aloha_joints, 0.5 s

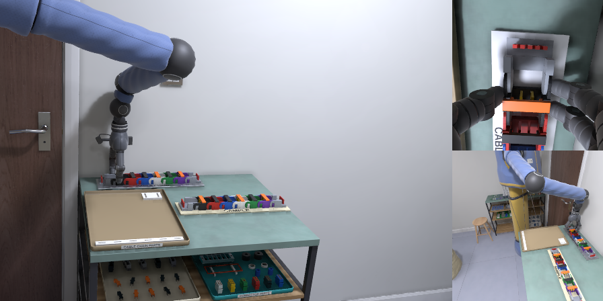R joints 74 31 -102 93 -71 -15 101, 725 -129 41, 0 0 -100, 64 77 0, 52, tips 0 -39 176, 15 36 178, -15 36 178. Torso joints 908. Base. Camera -618 -1372 717, 83 48 -29, 52 -85 10
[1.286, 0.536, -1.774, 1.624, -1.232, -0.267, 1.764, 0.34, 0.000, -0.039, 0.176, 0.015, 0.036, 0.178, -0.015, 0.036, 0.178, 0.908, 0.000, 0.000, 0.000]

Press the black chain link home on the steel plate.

[1.288, 0.538, -1.770, 1.630, -1.236, -0.267, 1.768, 0.34, 0.000, -0.040, 0.176, 0.015, 0.037, 0.178, -0.015, 0.037, 0.178, 0.908, 0.000, 0.000, 0.000]
